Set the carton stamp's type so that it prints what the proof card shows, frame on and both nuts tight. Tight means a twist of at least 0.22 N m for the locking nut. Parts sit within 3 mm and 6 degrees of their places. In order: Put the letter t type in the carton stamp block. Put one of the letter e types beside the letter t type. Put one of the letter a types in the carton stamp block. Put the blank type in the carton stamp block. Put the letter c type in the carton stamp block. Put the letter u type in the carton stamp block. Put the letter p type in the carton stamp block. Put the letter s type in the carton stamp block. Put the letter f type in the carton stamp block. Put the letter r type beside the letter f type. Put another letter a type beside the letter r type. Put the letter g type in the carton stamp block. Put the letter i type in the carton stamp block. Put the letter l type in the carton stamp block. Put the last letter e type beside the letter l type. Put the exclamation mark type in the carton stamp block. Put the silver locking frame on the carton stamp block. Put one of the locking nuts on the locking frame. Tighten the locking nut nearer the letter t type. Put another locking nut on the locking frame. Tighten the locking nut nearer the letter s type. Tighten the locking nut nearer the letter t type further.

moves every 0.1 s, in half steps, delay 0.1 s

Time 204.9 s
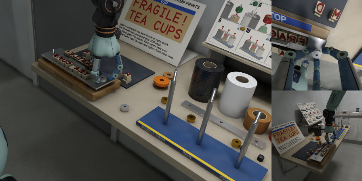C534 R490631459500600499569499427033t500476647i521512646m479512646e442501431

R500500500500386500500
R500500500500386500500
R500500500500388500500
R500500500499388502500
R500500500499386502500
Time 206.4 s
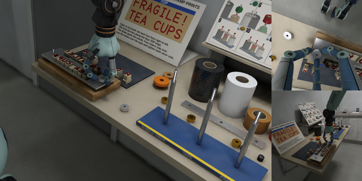C534 R490631459500600499429500570034t500475647i521512646m478513646e442501431

R500500500501386498500
R500500500501390498500
R498500499500404500500
R500500500500428500500
R500500500500460500500
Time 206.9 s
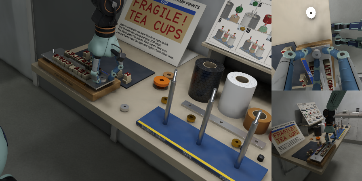C534 R490631459500600500402500481034t500475647i521512646m478513646e442501431

hold
hold
R500500500500504500500t500505500i496498500m504498500
R500500500500508500500
R500500500500520500500t500505500m504498500
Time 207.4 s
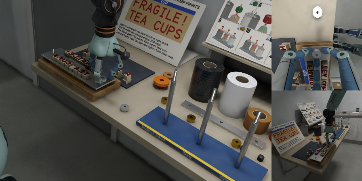C534 R490630459500600500404500472031t500477647i520512646m479512646e442501431

R500500500500536500500t500501500i499500500m501499500
R500500500500558500500t500507497i491495496m509495496
R500500500500578500500t500514494i483490491m517490491
R500500500500594500500t500520490i476486485m524486485
R500500500500606500500t500518491i479488487m521486487
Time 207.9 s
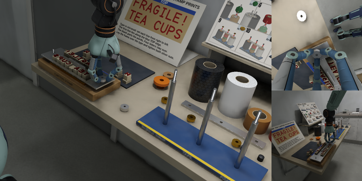C534 R490631459500600500403500523020t500482646i516509645m485510645e442501431

R500500500500612500500t500516492i481489489m518487489
R500500500500612500500t500514493i483490490m515488490
R500500500500612500500t500513494i485491492m513489492
R500500500500614500500t500512494i486492492m512489492
R500500500500614500500i486492493m512489493
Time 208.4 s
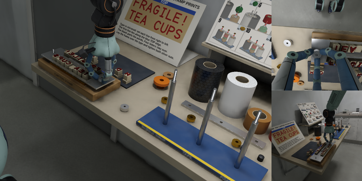C534 R490631459501600499470501595020t500482646i516509645m485510645e442501431

R500500500502612501500t500511495i487493493m511490493
R500500500502612501500
R501500498500610500500
R500500500500614500500
R500500500500612500500
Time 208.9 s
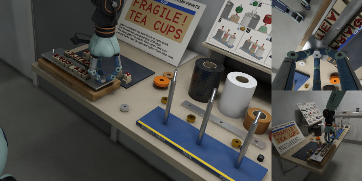C534 R491631459500600499567501574020t500482646i515509645m485510645e442501431

R500500500500614500500
R500500500502612501500
R500500500502612501500
R500500500500612500500
R500500500500612500500t500512494i487492493m512489492
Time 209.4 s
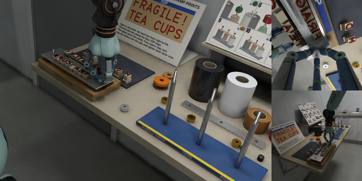C534 R491631459499600499597500478020t500482646i515509645m484510645e443501431

R500500500500612500500
R500500500500612500500
R500500500500612500500
R500500500500612500500
R499500502500612500500t500513494i486491493m513489492
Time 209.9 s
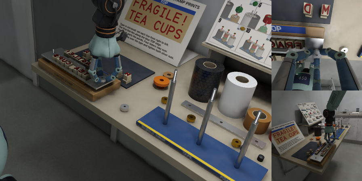C534 R490631458499600500529500404020t500482646i515509645m484509645e443501431

R499500502498612499500
R500500500498610499500
R500500500500592500500
R500500500500572500500
R500500500500542500500i487491493m512489493
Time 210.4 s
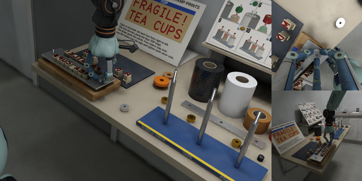C534 R490631459500600500440499420020t500482646i515509646m484509645e443501431

hold
R500500500500502500500t500512495i488492493
hold
Rt500509496i491494495m509492495
R502500501500498500500t500503499i497498499m503497499
R502500501500494500500t500499500i501501500m499501500
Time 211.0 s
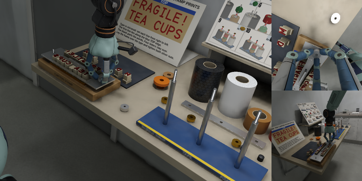C534 R490631458500600500431499428021t500481646i515509646m484509646e443501431

R500500500500486500500t500497500i503501500m497502500
R500502500500474500500t500496500i504502500m497502500
R499502502500450500500i503501500
R499500502500424500500
R500500500500404500500t500498500i502501500m499501500
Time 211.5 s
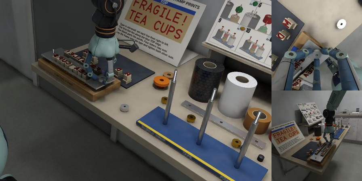C534 R490631459500600499455499411029t500477646i519511646m480511646e443501431

R501500498500392500500m498501500
R500500500500386500500t500498500i502501500
R500500500500388500500
R500500500500386500500
R500500500500386500500
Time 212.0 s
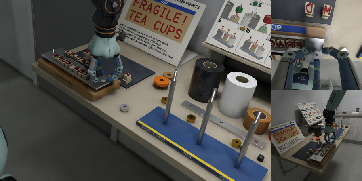C534 R490631459500600499552499415033t500475646i521512646m478512646e443502431

R500500500500386500500
R500500500500388500500
R500500500500390500500
R500500500499386502500
R500500500499386502500
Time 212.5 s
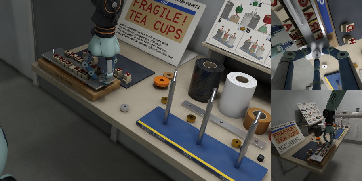C534 R490631459500600499600500503034t500475646i521513646m478512646e442501431

R500500500500388500500
R500500500500388500500
R500500500500386500500
R500500500500386500500
R500500500500388500500
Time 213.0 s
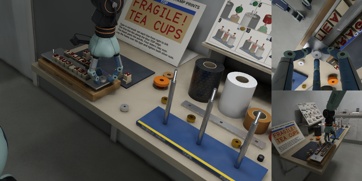C534 R490631459500600499547501588034t500475646i521513646m478512646e443501431

R500500500500386500500
R500500500500388500500
R500500500500388500500
R500500500500388500500
R500500500500386500500
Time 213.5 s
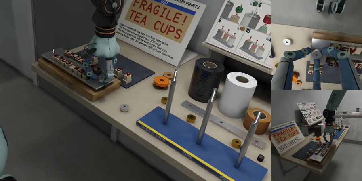C534 R490631459500600500445500584034t500475646i521513646m478512646e443501431

R500500500500388500500
R500500500501386498500
R500500500501390498500
R500500500500406500500
R500500500500426500500
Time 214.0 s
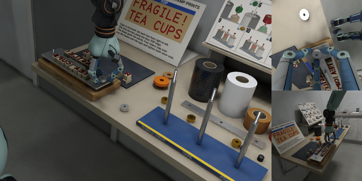C534 R490631459500600500400500497034t500475646i521513646m478512646e442501431

R500500500500458500500
hold
hold
hold
R500500500500504500500t500504500i497498500m503498500
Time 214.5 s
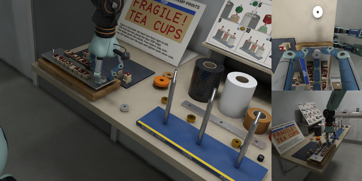C534 R490631459500600500404500471034t500475646i521513646m478512646e443501431

R500500500500508500500
R500500500500520500500t500504500m503498500
R500500500500536500500t500504500i497498500m504498500
R500500500500558500500t500502499i498498499m503498499
R500500500500580500500t500510496i487493494m513493494
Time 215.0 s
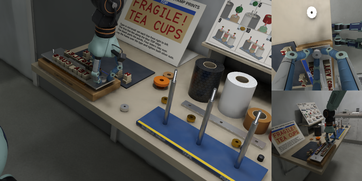C534 R490631459500600500400500492025t500480646i518510646m482510646e443501431

R500500500500596500500t500518491i478488487m522487486
R500500500500608500500t500521489i475487484m525485483
R498500499500612500500t500519490i476487485m523487485
R498498499500612500500t500517491i477488486m521488487
R498498499500612500500i479489488m520489488
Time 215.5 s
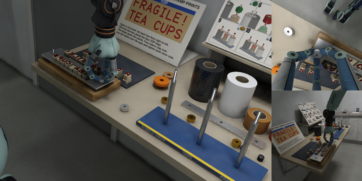C534 R491631459501600500435501576019t500482645i516509645m485508645e442501431

R498500499499612502500t500516492m519489488
R498500499499614502500t500515492i480490488m519490489
R498498499500612500500i481490489
R498498499500612500500
R499500502500612500500m518490489
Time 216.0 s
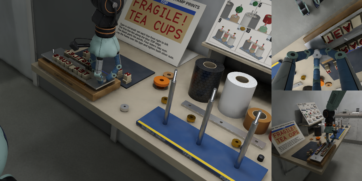C534 R491631458500600499532501595020t500482645i516509645m485509645e443501431

R499500502500614500500t500514493
R499498502500612500500
R499500502500612500500t500515493
R499500502501614498500
R499498502501612498500
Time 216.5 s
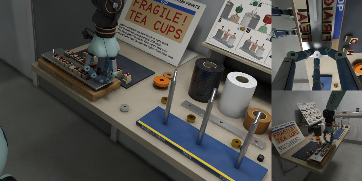C534 R490631458499600498598501518020t500482645i516509645m485509645e443502431

R500500500502610501500
R502500501502612501500
R502500501500612500500t500514493i482490490m517491490
R502500501500612500500
R502500501500612500500
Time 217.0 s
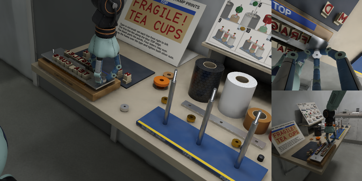C534 R490631459499600499566500425020t500482646i516509645m485509645e443502431

R502500501500612500500t500513494i483491491m516491491
R502500501498612499500
R502500501498612499500
R500500500500610500500
R501500498500594500500m515492492
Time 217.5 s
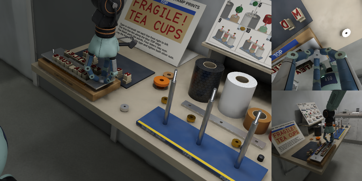C534 R490631459499600499468499405020t500482646i516509645m485509645e443502431

R501500498500574500500
R501500498500542500500t500512494i484492492
hold
R501500498500502500500
Rm514492492
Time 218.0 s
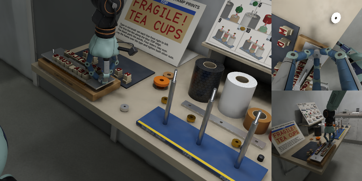C534 R490631459500600500430500429020t500482646i516509645m485509645e443502431

Rt500509496i488494494m511494495
Rt500503498i496498498m504498498
R501498498t500499500i501500500m499501500
Rt500497500i503502500m498502500
Rt500495500i504503500m496502500
R500500500t500492500i507504500m494504500
Ri505503501m494504501
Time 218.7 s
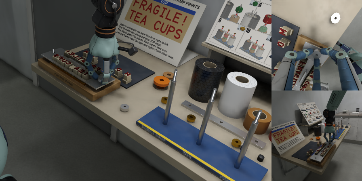C534 R490631459500600500430500429026t500479646i519510645m482510646e443501431

Rt500496501m496503501
hold
R500498500
R500496500
R500494500
